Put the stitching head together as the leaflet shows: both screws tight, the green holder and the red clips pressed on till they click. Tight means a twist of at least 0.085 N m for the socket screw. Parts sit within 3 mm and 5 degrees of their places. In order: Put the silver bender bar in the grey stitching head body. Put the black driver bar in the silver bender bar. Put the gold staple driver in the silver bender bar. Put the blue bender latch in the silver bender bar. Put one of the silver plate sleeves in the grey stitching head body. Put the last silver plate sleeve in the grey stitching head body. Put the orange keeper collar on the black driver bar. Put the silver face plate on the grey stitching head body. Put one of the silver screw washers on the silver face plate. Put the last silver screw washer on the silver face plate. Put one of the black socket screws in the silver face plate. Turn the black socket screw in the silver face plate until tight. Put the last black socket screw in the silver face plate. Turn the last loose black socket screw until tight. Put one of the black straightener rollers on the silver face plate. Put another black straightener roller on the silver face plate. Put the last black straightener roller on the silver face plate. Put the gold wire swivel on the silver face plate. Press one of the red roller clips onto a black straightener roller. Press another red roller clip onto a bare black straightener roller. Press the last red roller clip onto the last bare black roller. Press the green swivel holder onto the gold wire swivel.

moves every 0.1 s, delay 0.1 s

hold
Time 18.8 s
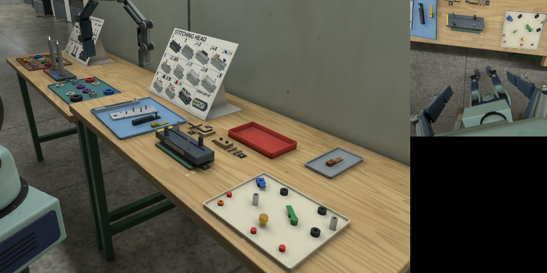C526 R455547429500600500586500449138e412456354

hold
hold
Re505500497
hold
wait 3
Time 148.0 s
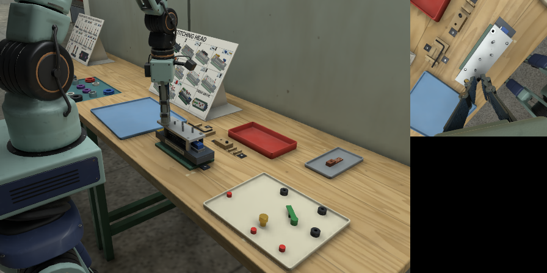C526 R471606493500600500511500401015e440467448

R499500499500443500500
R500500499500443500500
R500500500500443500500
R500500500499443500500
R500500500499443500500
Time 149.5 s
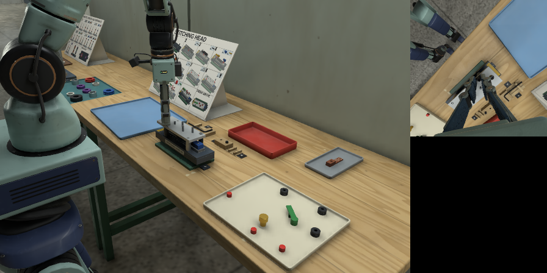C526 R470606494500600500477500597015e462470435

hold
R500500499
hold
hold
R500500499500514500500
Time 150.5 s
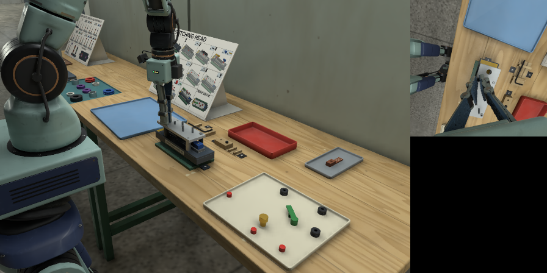C526 R470606494500600500545500589008e458469438

R499500499499558500500
R499500499499558500500
R499500499500558500500
R499500499500558500500
R499500500499558500500
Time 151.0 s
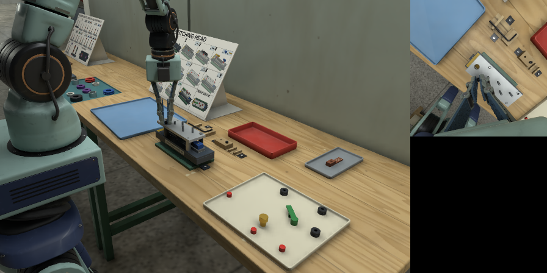C526 R471606494500600501600500500008e450467442

R499500500499558500500
R499500500500558500500
R499500500500558500500
R499500500500558500500
R499500500500558500500
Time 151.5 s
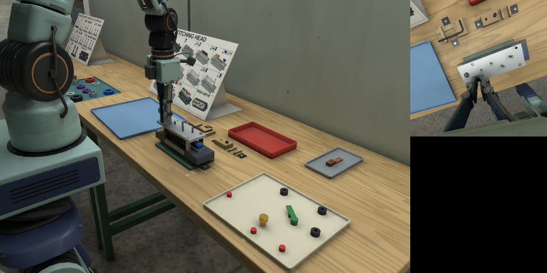C526 R471606493500600500544500410008e443467446

R499500500500558500500
R499500500500557500500
R500500500500557500500
R500500500500557500500
R500500500500558500500
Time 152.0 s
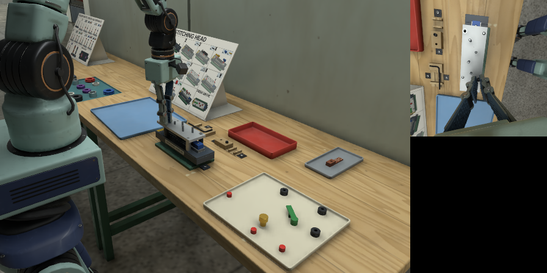C526 R470606493500600500432500427008e435467451

R500500500499558500500
R500500500499558500500
R500500500500558500500
R500500500500558499500
R500500499500557499500
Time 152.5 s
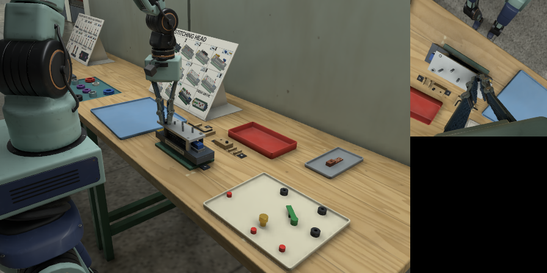C526 R470606493500600500404500528008e428469456

R500500499500545500500
R500500500500521500500
hold
hold
R500500500499500500515
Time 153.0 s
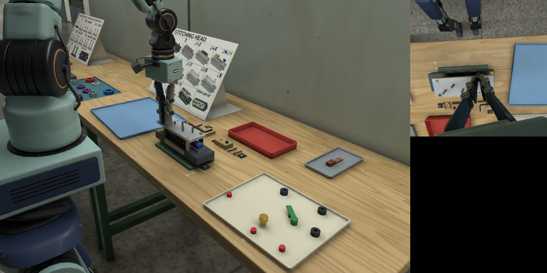C526 R470606493500600500423500564008e425470458

R500500500499500500506
hold
hold
R500500500500496500500
R499500500500476500500
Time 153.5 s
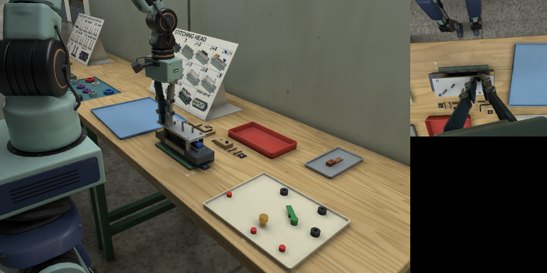C526 R470606493500600499423501564014e424470459

R500500499500454500500
R500500500500444500500
R500500500500443500500
R499500500500443501500
R499500500500443501500
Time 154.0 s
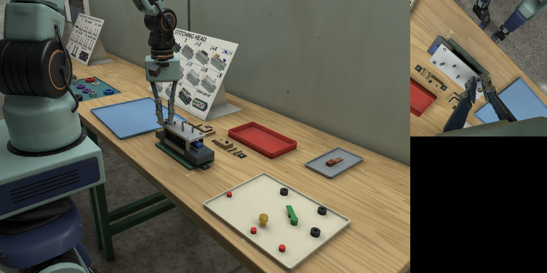C526 R470606493500600499405500468014e432468454

R500500500500443500500
R500500500500442500500
R500499500500443501500
R501499500500443501500
R500500500500443500500
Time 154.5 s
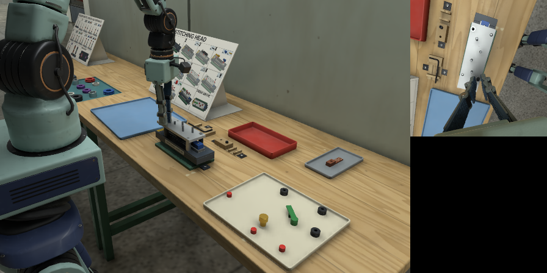C526 R470606493500600500475500403014e437467450

R500500500500443500500
R500500500500443501500
R500500500500443501500
R500500500500443500500
R500500499500443500500
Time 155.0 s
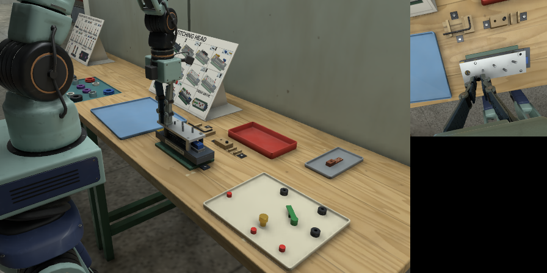C526 R471606493500600500575500434014e444467446

R500500499500443500500
R500500500500443500500
R500500500500443500500
R501500500500443500500
R500500500500442500500
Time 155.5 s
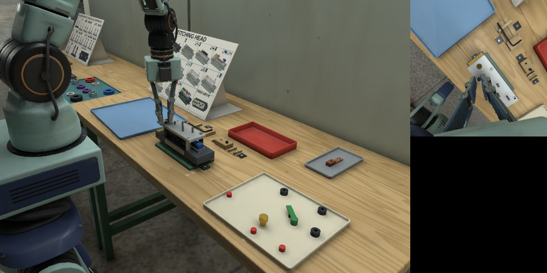C526 R471606494500600500593500536014e451467442

R500500501500442500500
R500501500499444500500
R501500500499444500500
R500500500500443501500
R500500500500446501485
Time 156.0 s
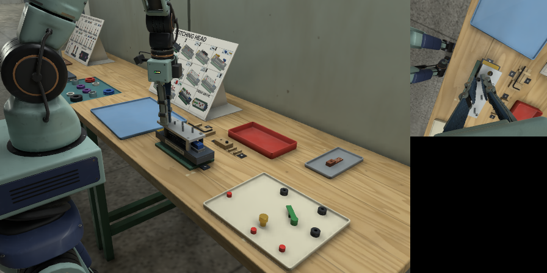C526 R470606494500600499510501599014e459469438

R500500500500467500500
R500500500500489500500
hold
hold
hold
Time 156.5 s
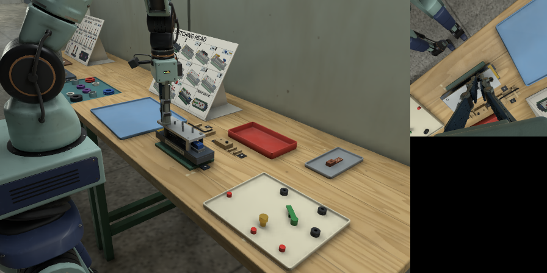C526 R470606494500600500470500595008e463471435

R500500499500504500500
R500500499500523500500
R500500499500544500500
R500500499500553500500
R500500499499555500500
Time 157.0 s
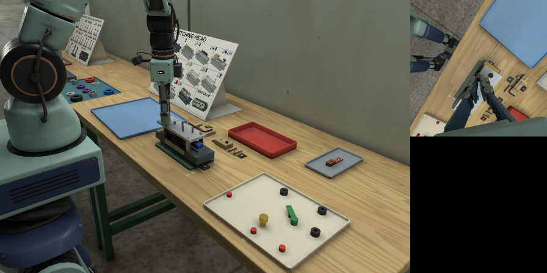C526 R470606494500600500514500599008e460470436

R500500499499555500500
R500500499499555499500
R500500499500555499500
R500500499500555500500
R499500499500555500500
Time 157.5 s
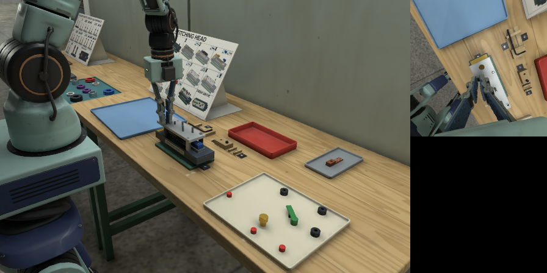C526 R471606494500600500593500538007e452467441

R499500499499555500500
R499500499499554500500
R498500499500555500500
R498500499500555500500
R498500499500555500500
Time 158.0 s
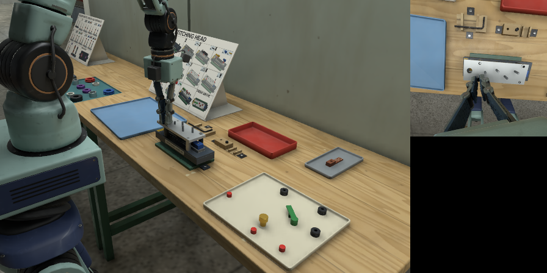C526 R471606493501600500572500431007e444467446

R498500499500555501500
R498500500500554501500
R498500500499555500500
R499500500499555500500
R499500500500554500500
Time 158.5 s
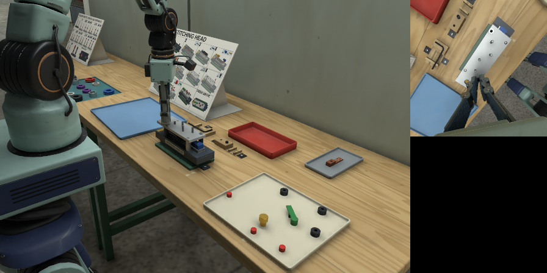C526 R471606493500600500487500401007e439467449

R499500500500555500500
R499500501500554500500
R499500501500551500500
R499500501500531500500
R499500501500511500500
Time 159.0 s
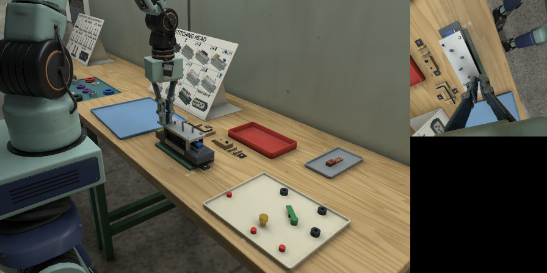C526 R470606493500600500410500455007e433468453

hold
hold
R499500500500515500500
R499500500500528500500
R499500500500520500500
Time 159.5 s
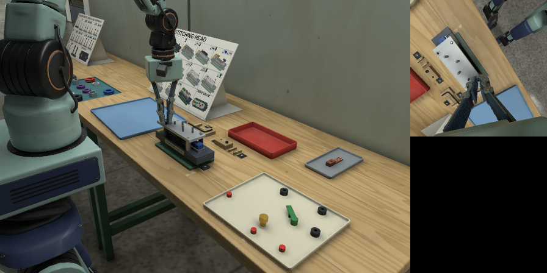C526 R470606493500600500403500474007e432468454

hold
hold
R499500500500515500500
R500500500500528500500
R500500500500520500500
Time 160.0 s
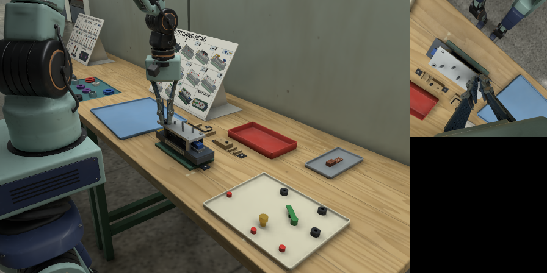C526 R470606493500600500400500502007e430468455

hold
hold
R500500500500515499500
R500500501500528499500
R500500501500521500500
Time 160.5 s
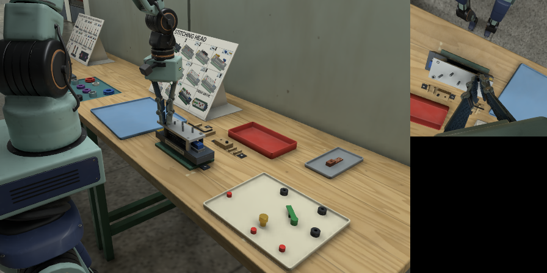C526 R470606493500600500404500529007e428469456

hold
hold
R500500500500515500500
R500501500500528500500
R500501500500521500500
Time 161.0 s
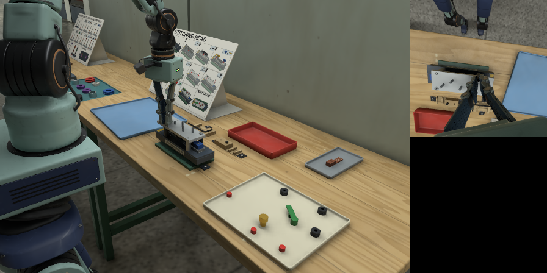C526 R470606493500600500416500554007e426469458

hold
hold
R500501500500500500514
R500501500500500500507
hold
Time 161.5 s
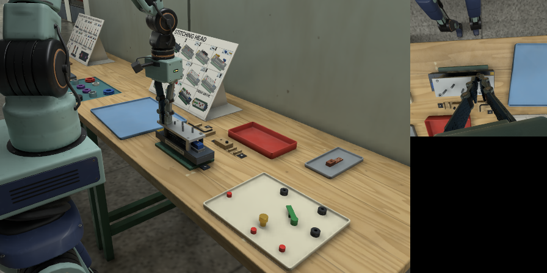C526 R470606493500600500423500564014e424470459

hold
R500500499500496500500
R500499499500477500500
R500499500500457500500
R500500500500448500500
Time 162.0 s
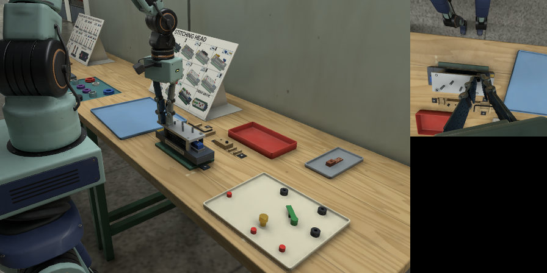C526 R470606493500600500410500544015e426470458

R500500501500446500500
R500499500500446500500
R500499500500445500500
R500500500500446500500
R500500500500447501500
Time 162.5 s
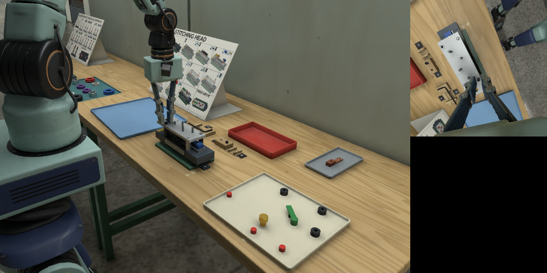C526 R470606493501600500417500444015e432468453

R500500500500447501500
R500500500500446500500
R500500500500447500500
R500499499500447500500
R500500499500446500500
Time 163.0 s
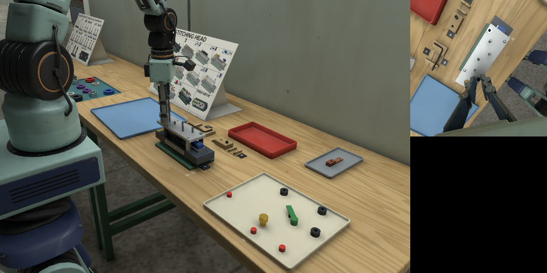C526 R471606493500600500504500400015e439467449

R500501499500450501485
R500501500500469501500
hold
hold
hold
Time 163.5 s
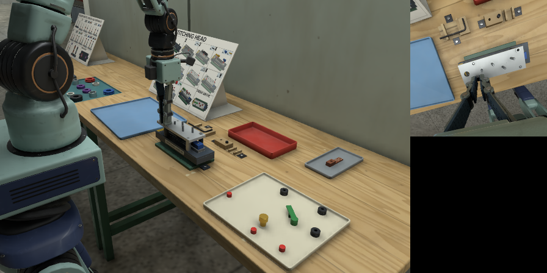C526 R471606493500600500559500419008e443467446

hold
R500499500500504500500
R500500500500524500500
R500500500500546500500
R500500500499556500500
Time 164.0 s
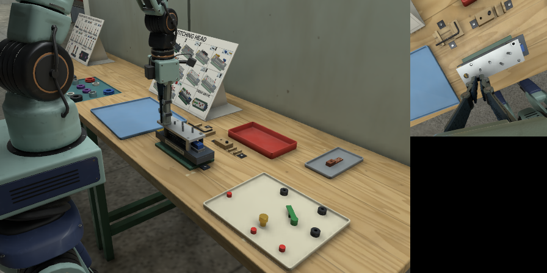C526 R471606493500600500536501407008e442467447

R500500500499556500500
R500500500500557499500
R500499499500556499500
R500500499500556500500
R500500500500554500500
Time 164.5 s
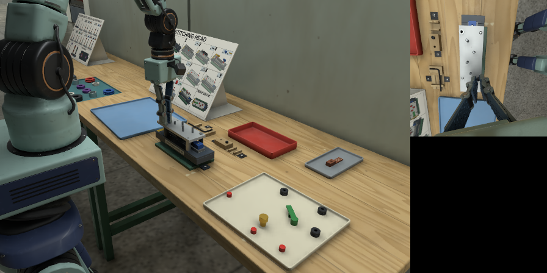C526 R470606493500600500435500424008e436467451

R500499500499533500500
hold
R500500499500502500500
hold
hold
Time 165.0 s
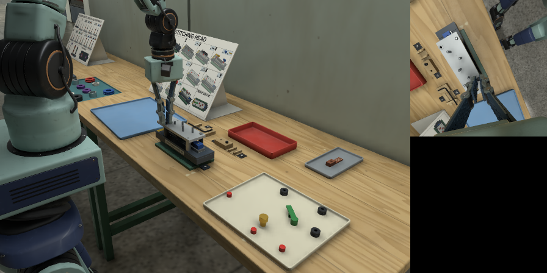C526 R470606493500600500410500456008e433468454

R500499499500515500500
R500499499500528500500
R499499499499521500500
hold
R499500500500501500500
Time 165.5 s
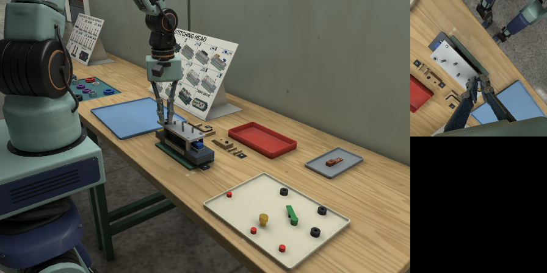C526 R470606493500600500402500482008e431468454

hold
R499500500500500500500
hold
R499500500500502500500
R500500500500515500500
R500500500500527500500
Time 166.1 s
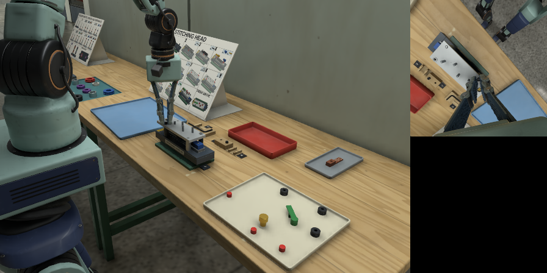C526 R470606493500600500401500484008e430468455

R500500500500520500500
R499500500500507500500
R499500500500501500500
hold
R500500500500502500500
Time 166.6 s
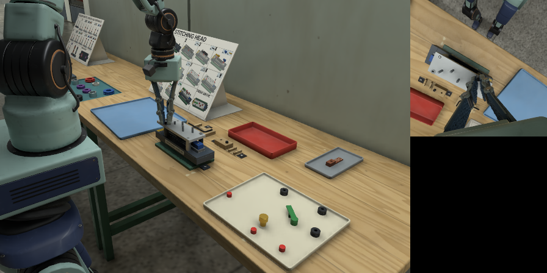C526 R470606493500600500401500510008e428469456

R500500499500515500500
R500500499500527500500
R499500500500520500500
hold
R500500500
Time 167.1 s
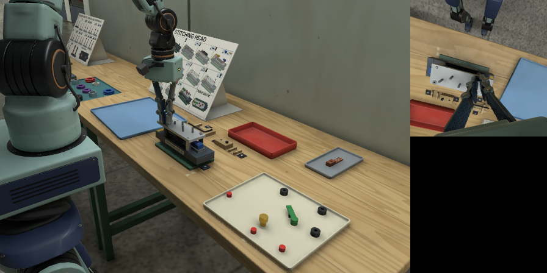C526 R470606493500600500407500537008e426469457

hold
R500500500500503500500
R500500500500515500500
R500500499500527500500
R500500499500521500500
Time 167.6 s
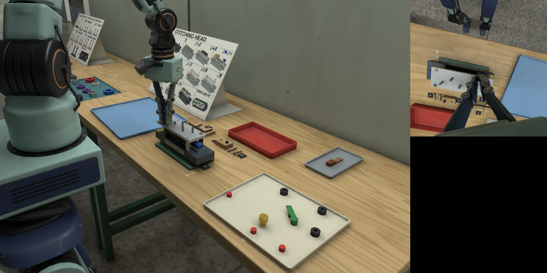C526 R470606493500600500414500551008e425469458

hold
hold
R500500500499500500514
R500500500499500500507
hold
